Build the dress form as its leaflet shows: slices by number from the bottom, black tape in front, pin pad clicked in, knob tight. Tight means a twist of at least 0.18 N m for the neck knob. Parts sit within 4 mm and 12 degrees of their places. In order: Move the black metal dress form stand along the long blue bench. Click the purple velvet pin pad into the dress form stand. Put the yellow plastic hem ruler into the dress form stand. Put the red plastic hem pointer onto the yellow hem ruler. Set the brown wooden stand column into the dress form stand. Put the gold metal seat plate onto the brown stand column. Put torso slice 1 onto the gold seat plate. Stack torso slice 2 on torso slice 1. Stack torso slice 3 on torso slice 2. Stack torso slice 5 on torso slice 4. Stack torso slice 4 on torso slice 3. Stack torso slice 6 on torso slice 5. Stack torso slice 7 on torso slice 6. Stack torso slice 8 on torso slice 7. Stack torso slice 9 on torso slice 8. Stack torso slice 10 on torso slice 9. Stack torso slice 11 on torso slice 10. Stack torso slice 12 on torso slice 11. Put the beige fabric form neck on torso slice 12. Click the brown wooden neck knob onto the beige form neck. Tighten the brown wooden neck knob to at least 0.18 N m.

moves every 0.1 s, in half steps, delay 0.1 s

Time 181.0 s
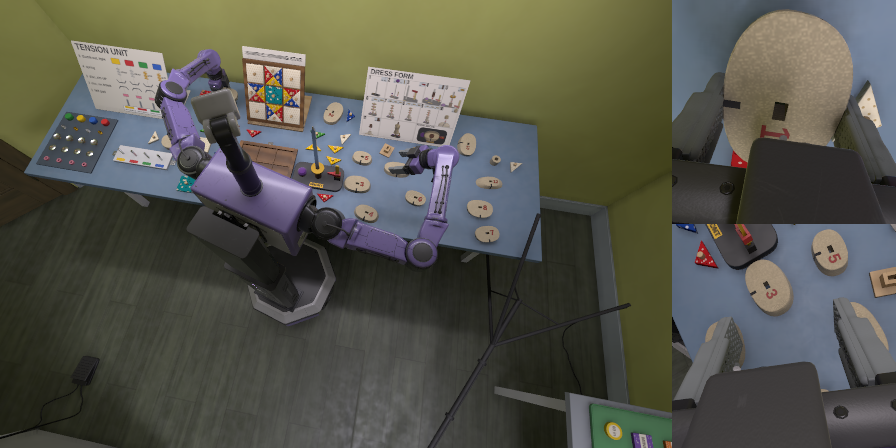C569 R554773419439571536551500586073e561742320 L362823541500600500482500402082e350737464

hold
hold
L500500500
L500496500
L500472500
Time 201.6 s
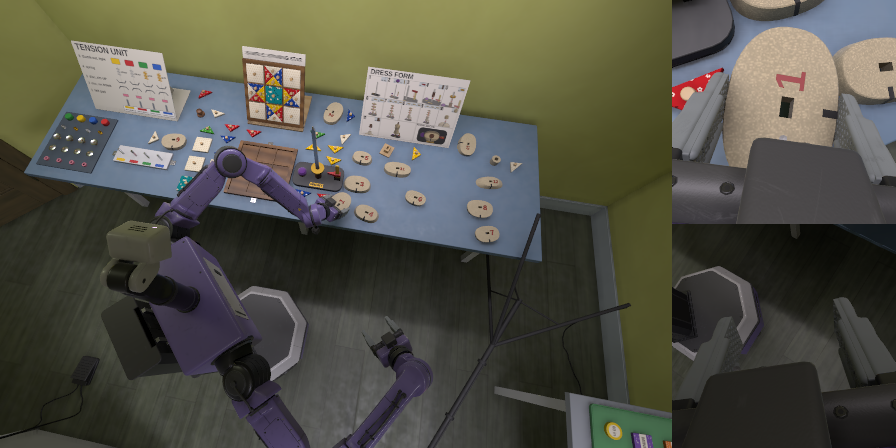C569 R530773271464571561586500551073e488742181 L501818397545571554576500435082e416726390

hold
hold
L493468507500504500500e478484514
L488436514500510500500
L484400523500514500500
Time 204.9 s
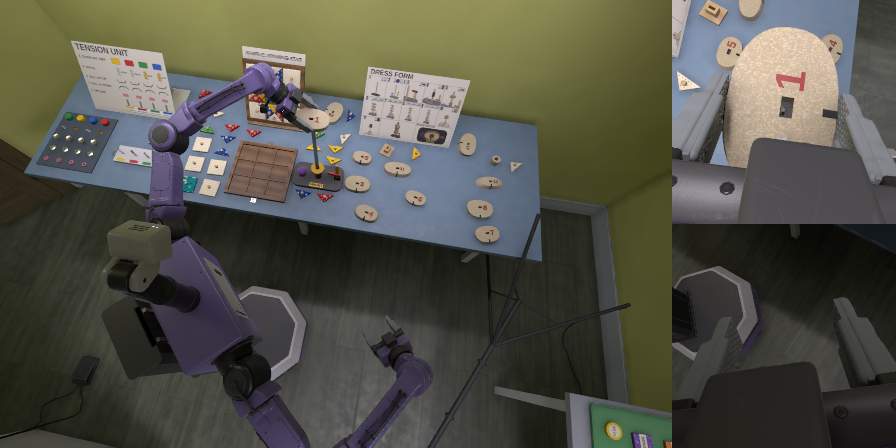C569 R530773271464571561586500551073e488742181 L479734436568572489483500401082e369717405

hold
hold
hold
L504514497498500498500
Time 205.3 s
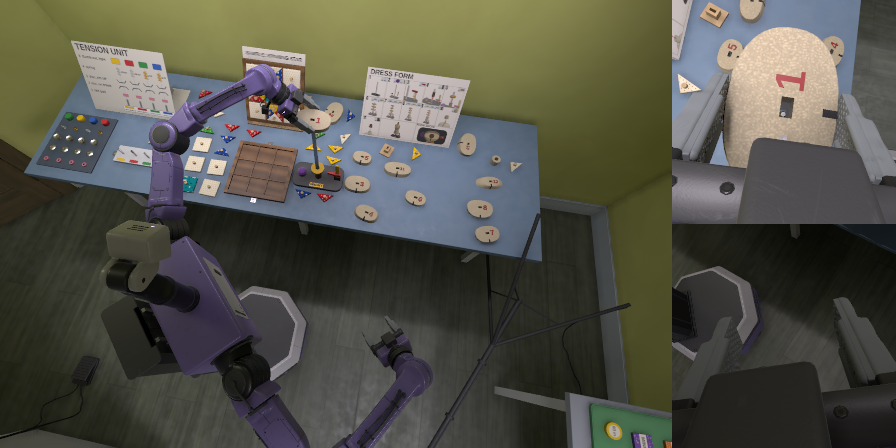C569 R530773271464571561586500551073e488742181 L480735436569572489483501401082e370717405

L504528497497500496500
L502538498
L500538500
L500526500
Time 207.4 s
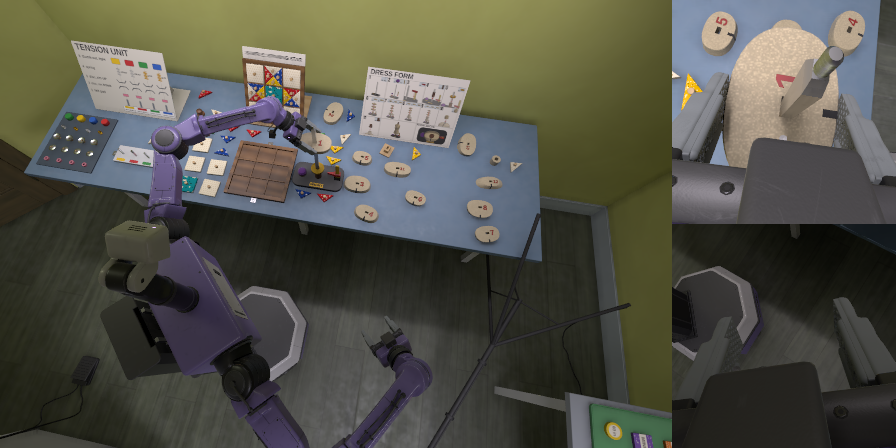C569 R529772271464571561586500551073e488742181 L480767436570570488483500401082e365727408

L504630499
L504632499
L506630499
L506620499
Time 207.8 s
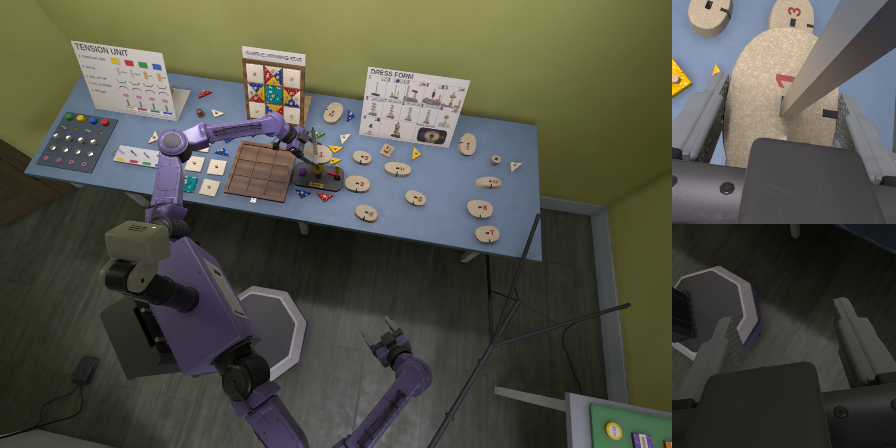C569 R529772271464571561586500551073e488742181 L480789436570570488483500401082e366734409

L506606499
L504586499
L504564499
L504540499
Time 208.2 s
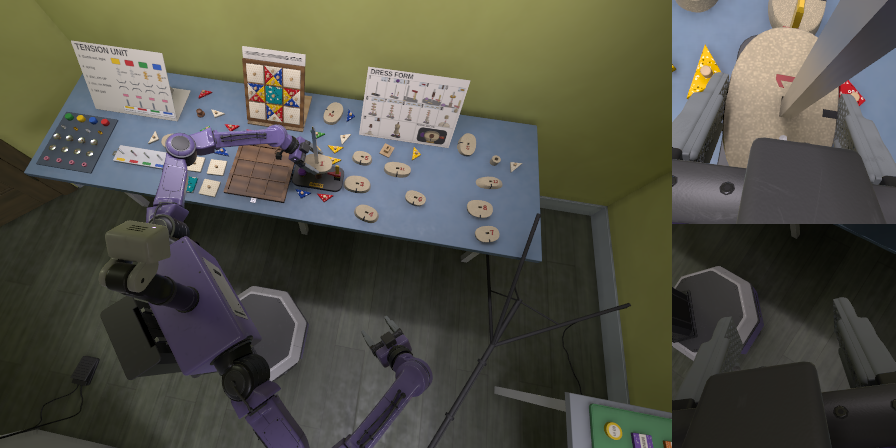C569 R529772271464571561586500551073e488742181 L480805436570570488483500401082e369739410

hold
hold
hold
hold
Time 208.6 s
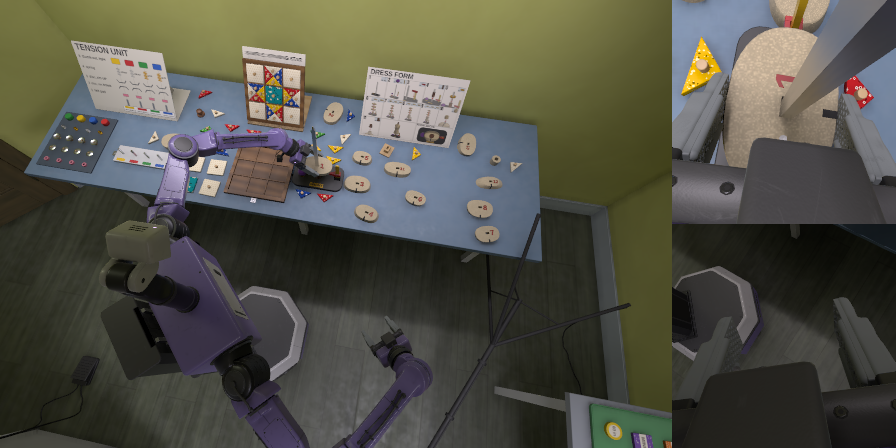C569 R529773271464571561586500551073e488742181 L480808436570570489483500401082e370741410

L506502499
L506502499500500500514
hold
L504502499
hold
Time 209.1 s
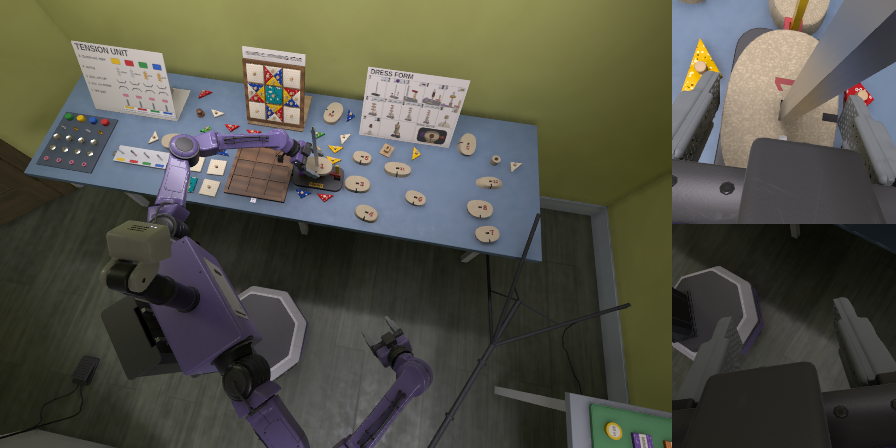C569 R530773271464571561586500551073e488742181 L481809436570571488483500401094e370741410

R498498502500502500521 L494496501
R503498518498512500500 L470482505
R508496537496524501500 L443466512
R514494556494536499500 L414450517e408492494
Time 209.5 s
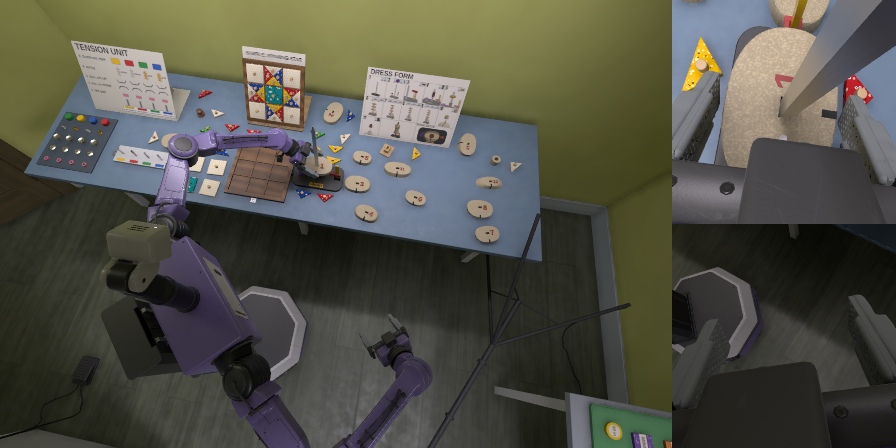C569 R530773272466571561588500548094e488742181 L479808436570571488483500401094e369741410

R514490569492544499500 L392438521
R515488577492550499500 L378434523
R518488578492552499500 L370434522
R520488580492554499500 L368438521498498500500
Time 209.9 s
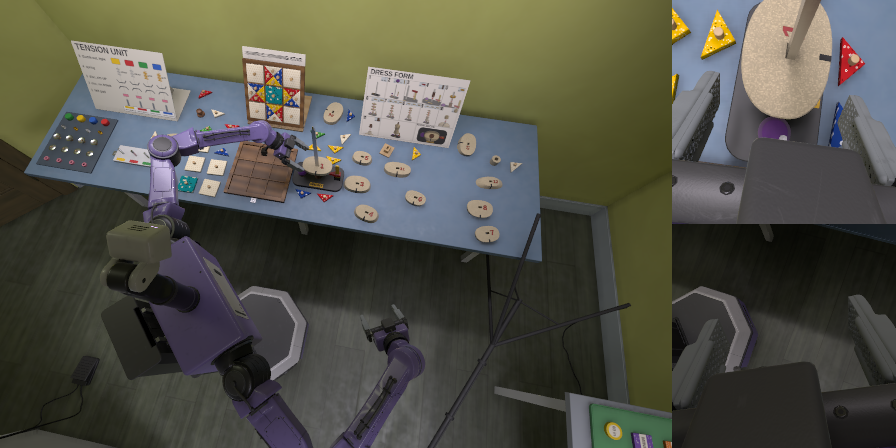C569 R532772283480574564596502528094e490741183 L463799439570570489484501401094e354740408

R520490580491554497500 L367442515498494500500
R520490580491554497500 L366448509498488500500
R520490578492554499500 L362454501500480500500
R518490578492554499500 L361458496500472500500
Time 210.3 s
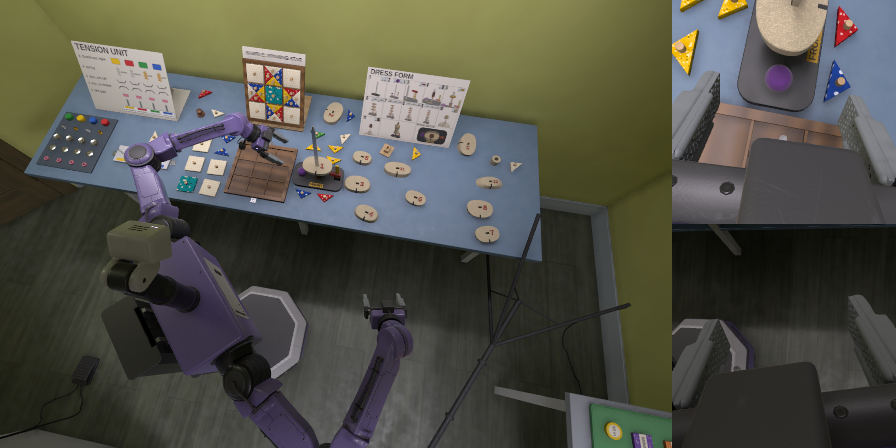C569 R535770295498577563600502500094e494738187 L443790441571570491488500401094e336742402

R517490576492554501500 L358462490500466500500e384550404
R515490577492554501500 L358464488500462500500e393546395
R515490577492554501500 L356466486498460502500e401538387
R515490577492554501500 L356466486498460502500e413534383
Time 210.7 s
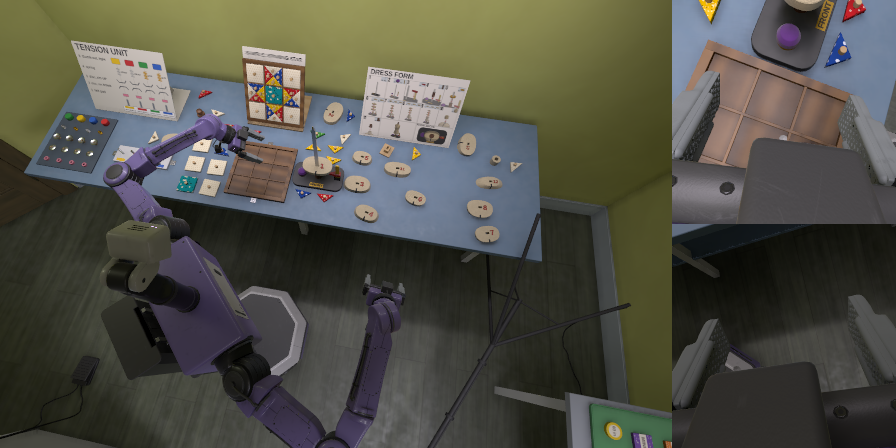C569 R537769305513580559597503475094e499732195 L424785440572570502503501400094e318750388

R517490576492554501500 L356464486498460502500e425526381
R517490574492554503500 L356464486500460502500
R517488574492554503500e528450603 L354464487500460500500
R517488574492554503500e521448608 L356466486500460500500
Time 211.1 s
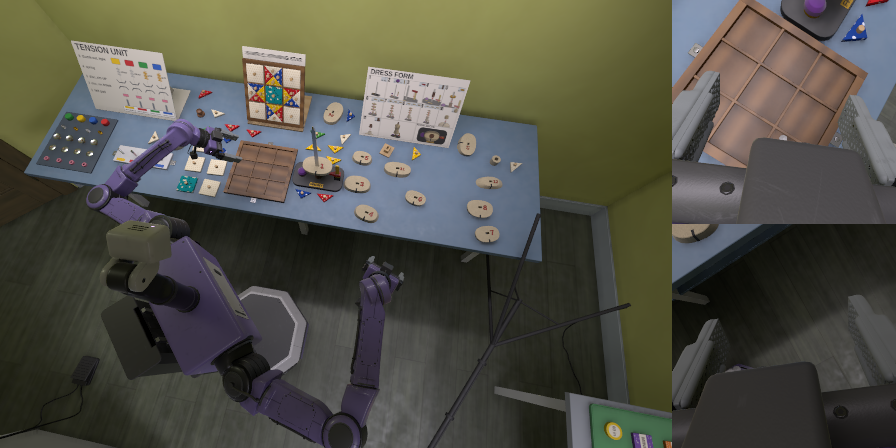C569 R539768317527583549586502449094e505724208 L402779437569570517524500403094e306755370

R515490575495554505500 L360468486498462500500
R515490575495552505500 L374472487498466500500
R515490573495552505500 L392478488498472502500
R513490573495552507500 L428486492498480502500
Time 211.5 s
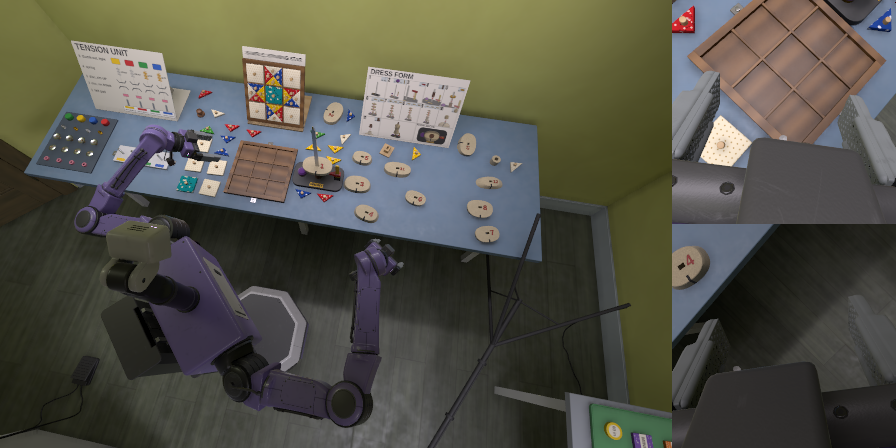C569 R542766329537586536566502425094e508716225 L379774435564570532545500411094e299757351

R513490573495554507500 L459492497
R511490573495554507500e479476627 L484496499
R511490573495552507500
R509490574495552507500 L498500500500500500500
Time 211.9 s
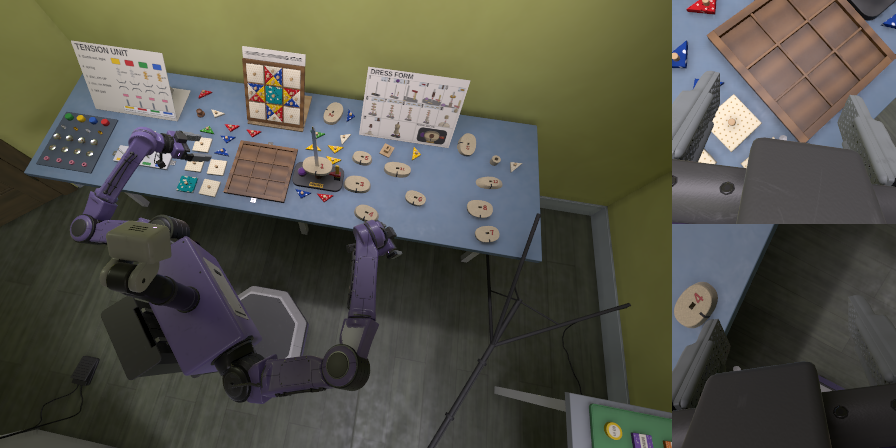C569 R544765340542588521542502409094e505710244 L372772434561571536551500414094e298756344

R508490572495550507500
R507492564495546505500
R505492554497538505500
R502494536498526502500
